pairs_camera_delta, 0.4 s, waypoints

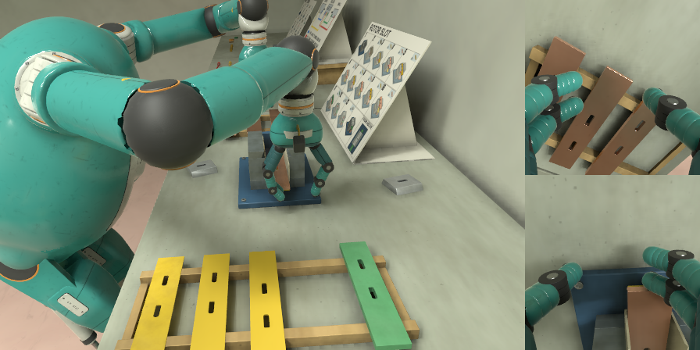R 64 26 768, 5 90 43, -100 6 -1, 49, tips 0 -34 146, 12 32 147, -12 32 146. L -12 -190 1094, 5 91 42, -86 25 -44, 49, tips 0 34 145, 12 -32 147, -12 -32 147. Base. Camera 401, -5 -90 -43

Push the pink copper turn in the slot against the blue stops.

R: position x=+0 y=+0 z=+0 rotation rx=+0.0 ry=+0.0 rz=+0.1 thumb thumb_x=+0 thumb_y=+1 thumb_z=+0 index index_x=+0 index_y=+0 index_z=+0 middle middle_x=+0 middle_y=+1 middle_z=+0 | L: position x=-9 y=+1 z=+51 rotation rx=+1.1 ry=+13.9 rz=+6.5 grip=+1 thumb thumb_x=+0 thumb_y=+1 thumb_z=+0 index index_x=+0 index_y=+0 index_z=+0 middle middle_x=+0 middle_y=+0 middle_z=+0 | base forward=+0 left=+0 turn_left=+0.0
